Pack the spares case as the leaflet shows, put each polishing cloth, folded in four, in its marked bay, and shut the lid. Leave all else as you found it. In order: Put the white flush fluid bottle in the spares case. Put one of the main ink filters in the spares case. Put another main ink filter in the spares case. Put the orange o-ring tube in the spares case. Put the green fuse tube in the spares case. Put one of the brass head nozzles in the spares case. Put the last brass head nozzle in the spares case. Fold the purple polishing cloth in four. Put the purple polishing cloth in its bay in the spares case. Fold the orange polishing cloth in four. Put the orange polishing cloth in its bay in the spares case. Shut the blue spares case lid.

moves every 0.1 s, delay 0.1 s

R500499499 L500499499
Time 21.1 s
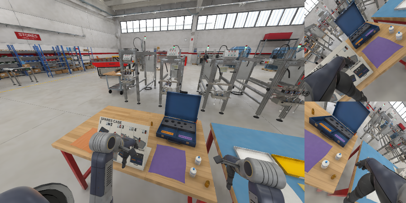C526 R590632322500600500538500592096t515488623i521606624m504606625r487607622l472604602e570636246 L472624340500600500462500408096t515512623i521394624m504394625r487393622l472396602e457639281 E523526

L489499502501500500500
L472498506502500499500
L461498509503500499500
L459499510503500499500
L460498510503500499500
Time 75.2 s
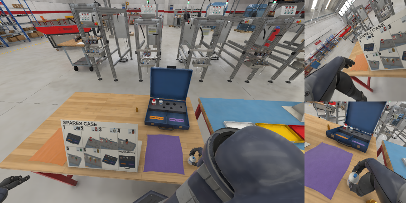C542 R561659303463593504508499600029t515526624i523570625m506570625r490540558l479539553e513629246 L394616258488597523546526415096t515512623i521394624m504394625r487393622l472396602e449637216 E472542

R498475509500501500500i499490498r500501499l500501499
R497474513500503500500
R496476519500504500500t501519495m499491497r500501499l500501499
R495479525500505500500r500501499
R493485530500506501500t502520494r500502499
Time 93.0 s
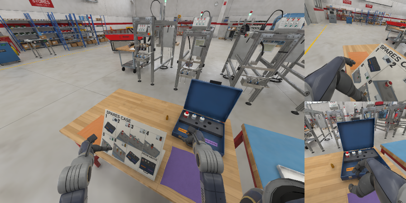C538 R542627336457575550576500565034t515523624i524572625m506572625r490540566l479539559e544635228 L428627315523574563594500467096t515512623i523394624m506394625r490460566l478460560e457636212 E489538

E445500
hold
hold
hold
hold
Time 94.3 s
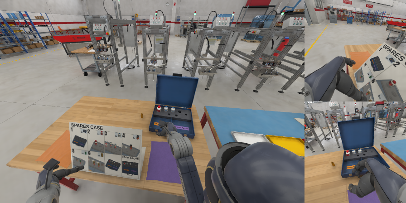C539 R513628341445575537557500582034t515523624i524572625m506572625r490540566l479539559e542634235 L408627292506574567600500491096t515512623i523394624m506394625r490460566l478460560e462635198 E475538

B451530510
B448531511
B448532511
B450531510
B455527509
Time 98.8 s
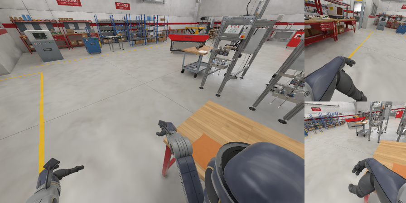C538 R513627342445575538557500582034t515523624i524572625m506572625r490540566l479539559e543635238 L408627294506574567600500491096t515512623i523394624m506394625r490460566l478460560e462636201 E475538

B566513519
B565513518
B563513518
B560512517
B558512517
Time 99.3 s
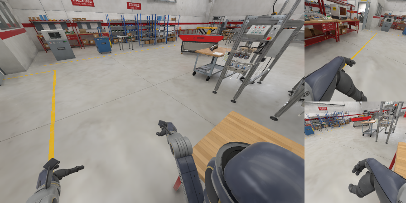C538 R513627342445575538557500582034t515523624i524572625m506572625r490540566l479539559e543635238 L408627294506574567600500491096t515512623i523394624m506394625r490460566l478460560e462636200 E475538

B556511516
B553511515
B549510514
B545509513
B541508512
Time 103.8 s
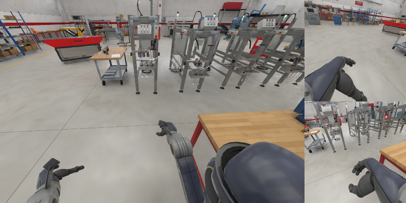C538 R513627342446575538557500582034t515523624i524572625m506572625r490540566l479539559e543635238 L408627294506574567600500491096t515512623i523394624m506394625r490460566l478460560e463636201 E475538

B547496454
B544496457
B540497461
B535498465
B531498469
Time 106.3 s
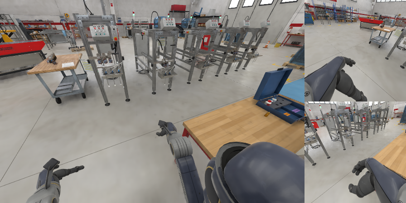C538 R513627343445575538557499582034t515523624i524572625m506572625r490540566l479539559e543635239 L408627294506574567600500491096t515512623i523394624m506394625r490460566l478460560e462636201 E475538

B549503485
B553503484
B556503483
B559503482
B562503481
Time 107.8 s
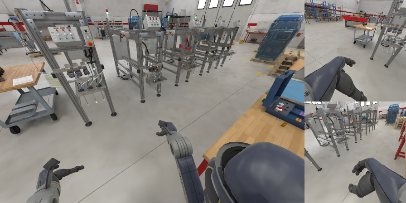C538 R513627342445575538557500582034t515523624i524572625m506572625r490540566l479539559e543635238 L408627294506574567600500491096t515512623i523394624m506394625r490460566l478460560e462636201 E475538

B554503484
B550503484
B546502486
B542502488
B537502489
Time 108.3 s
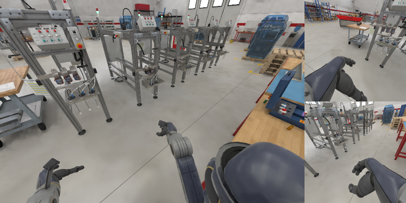C538 R513627342446575538557500582034t515523624i524572625m506572625r490540566l479539559e543635238 L408627293506574567600500491096t515512623i523394624m506394625r490460566l478460560e463636200 E475538

B531502490
B526502492
B520501494
B515501495
B509501497
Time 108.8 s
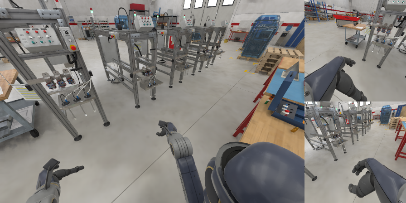C538 R513627342445575538557500582034t515523624i524572625m506572625r490540566l479539559e543635237 L408627293506574567600500491096t515512623i523394624m506394625r490460566l478460560e463636200 E475538

hold
B503500497
B507501492
B513502487
B518502482
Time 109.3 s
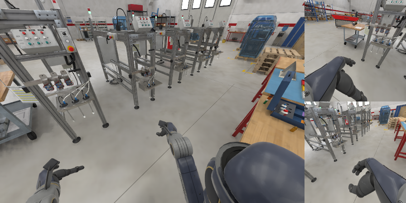C538 R513627343445574538557499582034t515523624i524572625m506572625r490540566l479539559e542635239 L408627294506574567600500491096t515512623i523394624m506394625r490460566l478460560e462636202 E475538

B523502477
B528503472
B532504467
B536504463
B540504458
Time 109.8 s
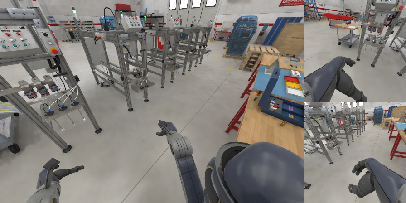C538 R513627343445575538557500582034t515523624i524572625m506572625r490540566l479539559e542635239 L408627294506574567600500491096t515512623i523394624m506394625r490460566l478460560e462636201 E475538

B545505454
B549505451
B552505447
B554505444
B557505441
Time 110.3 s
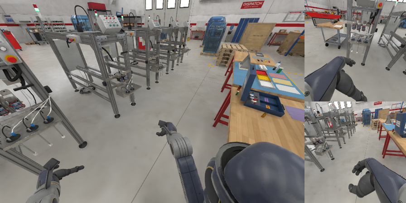C538 R513627343445575538557499582034t515523624i524572625m506572625r490540566l479539559e543635239 L408627294506574567600500491096t515512623i523394624m506394625r490460566l478460560e462636201 E475538

B560505438
B563505436
B564505435
B565506433
B567506432
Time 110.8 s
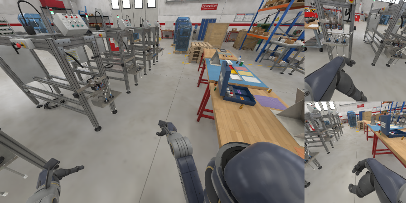C538 R513627343445575538557499582034t515523624i524572625m506572625r490540566l479539559e543635239 L408627294506574567600500491096t515512623i523394624m506394625r490460566l478460560e462636201 E475538

B568505431
B567505431
B567505431
B567505432
B566505433
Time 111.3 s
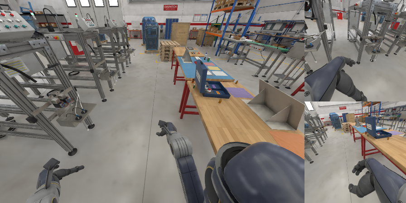C538 R513627342446575538557499582034t515523624i524572625m506572625r490540566l479539559e543635238 L408627294506574567600500491096t515512623i523394624m506394625r490460566l478460560e463636201 E475538

B564506434
B562506435
B561505438
B559505440
B555505443
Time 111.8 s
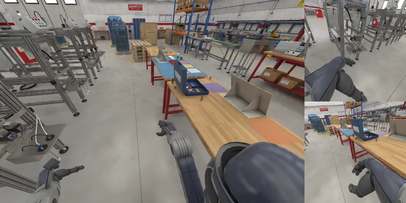C538 R513627342446575538557499582034t515523624i524572625m506572625r490540566l479539559e543635238 L408627294506574567600500491096t515512623i523394624m506394625r490460566l478460560e463636201 E475538

B552505446
B549505450
B546504453
B542504457
B537504462
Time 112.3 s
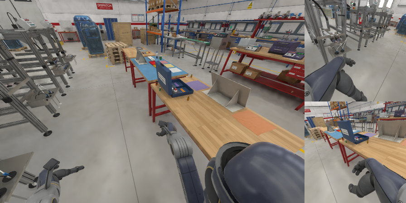C538 R513627342445575538557500582034t515523624i524572625m506572625r490540566l479539559e543635238 L408627294506574567600500491096t515512623i523394624m506394625r490460566l478460560e463636201 E475538

B533504466
B529503470
B524503475
B518503481
B514502486
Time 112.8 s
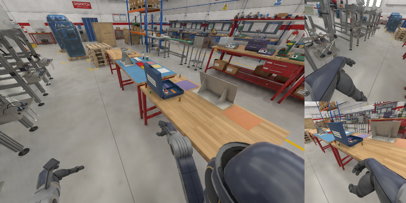C538 R513627342445575538557500582034t515523624i524572625m506572625r490540566l479539559e543635237 L408627293506574567600500491096t515512623i523394624m506394625r490460566l478460560e463636200 E475538

B509501491
B504500496
B503501497
B508504493
B515508487
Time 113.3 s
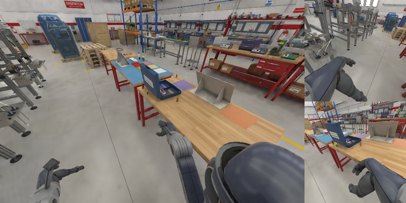C538 R513627342445575538557500582034t515523624i524572625m506572625r490540566l479539559e543635238 L408627293506574567600500491096t515512623i523394624m506394625r490460566l478460560e462636201 E475538

B522512481
B529515475
B535518469
B540520465
B545522461
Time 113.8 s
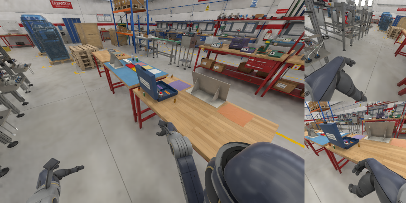C538 R513627343445575538557499582034t515523624i524572625m506572625r490540566l479539559e542635239 L408627294506574567600500491096t515512623i523394624m506394625r490460566l478460560e462636201 E475538

B549524456
B553526453
B557528450
B560529448
B562530446
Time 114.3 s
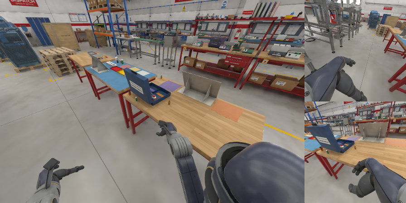C538 R513627343445575538557499582034t515523624i524572625m506572625r490540566l479539559e542635239 L408627294506574567600500491096t515512623i523394624m506394625r490460566l478460560e462636201 E475538

B564530445
B564530444
B563530445
B561530446
B560529448
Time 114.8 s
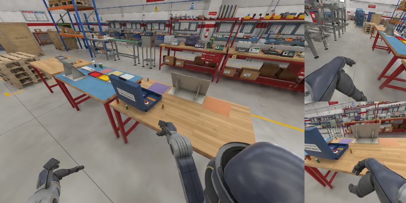C538 R513627342446575538557500582034t515523624i524572625m506572625r490540566l479539559e543635238 L408627294506574567600500491096t515512623i523394624m506394625r490460566l478460560e462636201 E475538

B557528450
B554526453
B550524457
B545522461
B539520465
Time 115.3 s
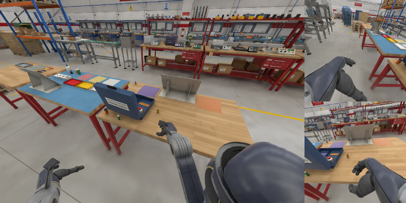C538 R513627342446575538557499582034t515523624i524572625m506572625r490540566l479539559e543635238 L408627294506574567600500491096t515512623i523394624m506394625r490460566l478460560e463636201 E475538

B534517470
B528514475
B521511481
B514508487
B508505493
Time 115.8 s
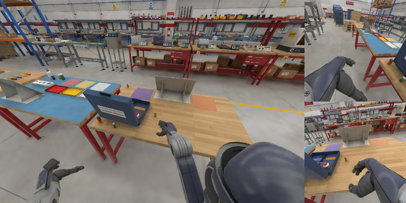C538 R514627342446575538557500582034t515523624i524572625m506572625r490540566l479539559e543635237 L409627293506574567600500491096t515512623i523394624m506394625r490460566l478460560e463636200 E475538

B503503496
B502506494
B504513488
B508522480
B511529472
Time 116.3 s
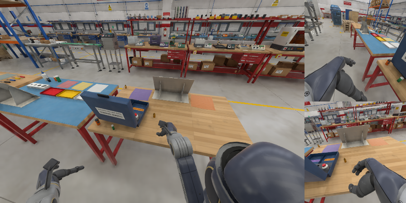C538 R513627342445574538557500582034t515523624i524572625m506572625r490540566l479539559e541635238 L408626294505574567600500491096t515512623i523394624m506394625r490460566l478460560e461636201 E475538

B513536466
B515542460
B518548454
B520552449
B521556446
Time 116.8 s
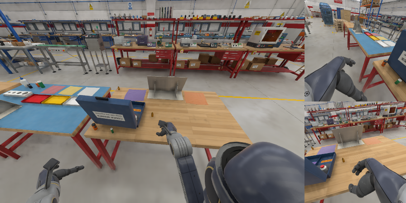C538 R513627343445575538557500582034t515523624i524572625m506572625r490540566l479539559e542635239 L408627294506574567600500491096t515512623i523394624m506394625r490460566l478460560e461636201 E475538

B523560443
B524563440
B525564438
B525564437
B525564437
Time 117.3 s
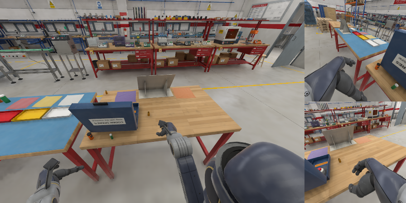C538 R513627343445575538557499582034t515523624i524572625m506572625r490540566l479539559e543635239 L408627294506574567600500491096t515512623i523394624m506394625r490460566l478460560e462636201 E475538

B525564438
B524562441
B523559444
B521555447
B519550451
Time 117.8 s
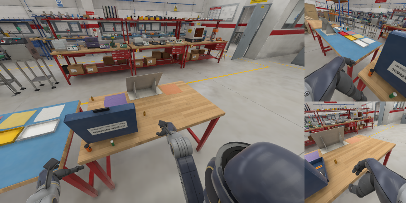C538 R513627343446575538557499582034t515523624i524572625m506572625r490540566l479539559e543635239 L408627294506574567600500491096t515512623i523394624m506394625r490460566l478460560e463636201 E475538

B517545456
B515540462
B512533468
B509526475
B506519482
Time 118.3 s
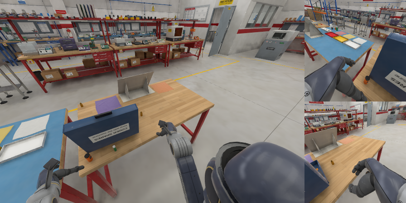C538 R514627343446575538557499582034t515523624i524572625m506572625r490540566l479539559e544635238 L408627294506574567600500491096t515512623i523394624m506394625r490460566l478460560e463636201 E475538

B504512489
hold
hold
hold
E511503
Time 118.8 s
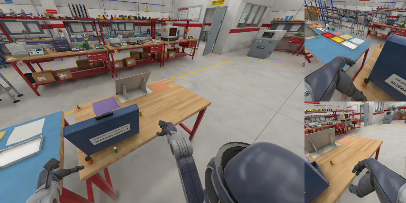C538 R514627342446575538557499582034t515523624i524572625m506572625r490540566l479539559e543635238 L408627294506574567600500491096t515512623i523394624m506394625r490460566l478460560e463636201 E475538

E536508
E567516
E591521
E597523
E582519
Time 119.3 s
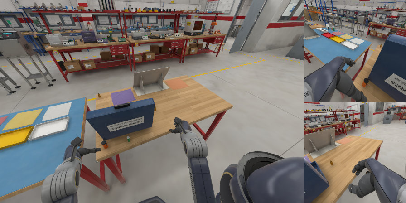C541 R539626337456575550574500567034t515523624i524572625m506572625r490540566l479539559e544634229 L426626314521574564595500469096t515512623i523394624m506394625r490460566l478460560e457634211 E488541

E552512
hold
hold
hold
hold
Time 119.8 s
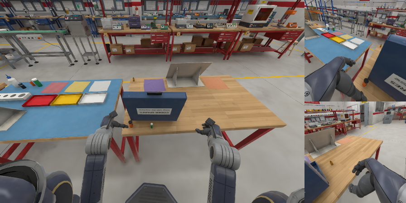C545 R569625323472575560590500543034t515523624i524572625m506572625r490540566l479539559e542632218 L454624333539574555582500443096t515512623i523394624m506394625r490460566l478460560e454633226 E505545

hold
hold
L502512501501494500500t500495501i500508501m500505500
L504525504502487499500t500488501i500515501m500512500
L507530506502485499500t500488501i501514501m500512500
L508530508502485499500t500487500i501511500m500512500
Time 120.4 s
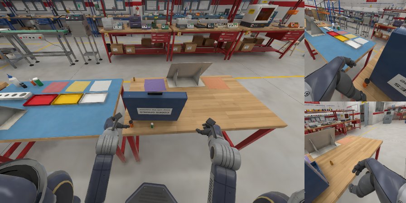C545 R569625322472575560590500543034t515523624i524572625m506572625r490540566l479539559e542632218 L455631335532573560588500453084t515504624i523406626m506402625r490460566l478460560e454632223 E505545

L507529510502485499500t500488500i500511500m500512500
L506527510502486499500t500488500m500512500
L504523510502491500500t500495500m500505500
L502519511501497500500t500496500m500504500
L503517511t500491499i500506499m500505499r500499499l501500499
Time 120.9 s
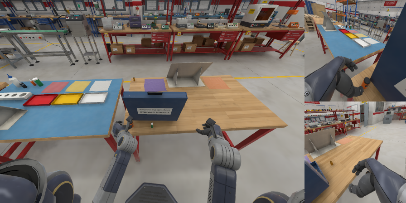C545 R569625322472575560590500543034t515523624i524572625m506572625r490540566l479539559e542632217 L457646341518570569596501474055t515489624i523419626m506417625r490460566l478460560e452633226 E505545

L504516511t500498500i500501500m500502500r500499500l501500500
L504515512t500501500
L504514513
L504513512i500499500
L503513510
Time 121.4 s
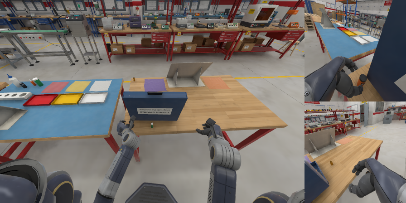C545 R569625322472575560590500543034t515523624i524572625m506572625r490540566l479539559e542632217 L460655348519570569596500474051t515486624i523420626m506420625r490459566l479460560e450635233 E505545

L502508506
hold
hold
hold
L499502502
L499506506
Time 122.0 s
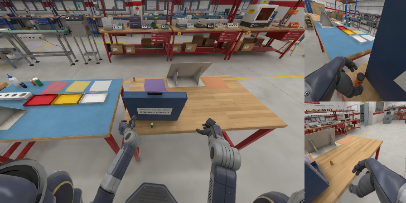C545 R569625322472575560590500543034t515523624i524572625m506572625r490540566l479539559e542632217 L460658351519570569596500473052t515487624i524420625m506420625r490459566l479460560e449635236 E505545

L500507507
L501507505
L501505504500500499500
L501503503
L500501502
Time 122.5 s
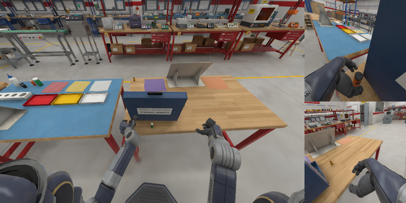C545 R569625322472575560590500543034t515523624i524572625m506572625r490540566l479539559e542632217 L461662354519570568596500473052t515487624i524420625m506420625r490459566l479460560e449636239 E505545

hold
hold
Lt500496500i500504500m500504500
Lt500495500i500502500m500502500r500500499
Lt500497500i500503500m500503500r500501500
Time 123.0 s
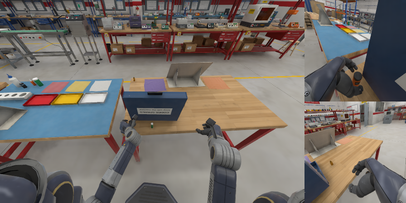C545 R569625322472575560590500543034t515523624i524572625m506572625r490540566l479539559e542632217 L461662355519570568596499474048t515485624i524422625m506422625r490459566l479460560e449636240 E505545

Lt500495500i500503500m500503500r500500499l500500499
Lt501489498i500506499m500506498r500500497l500500497
Lt500499500i500501500m501501500r500500501l500501500
Lt500495500i500504500m500503500r500500501l500501500
Lt499502501i500501500m500501501l500500502
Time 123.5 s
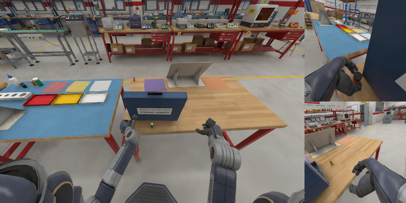C545 R569625322472575560590500543034t515523624i524572625m506572625r490540566l479539559e542632217 L461662355519570568596499474036t516477624i524426625m506426625r490460565l479461559e449636240 E505545

Lt500495500i500503500m500503500l500499500
Lt500502500i501500500m500501500l500500501
Lt500497500i500503500m500503500
Lt500497500i500505500m500504500
Lm500504500
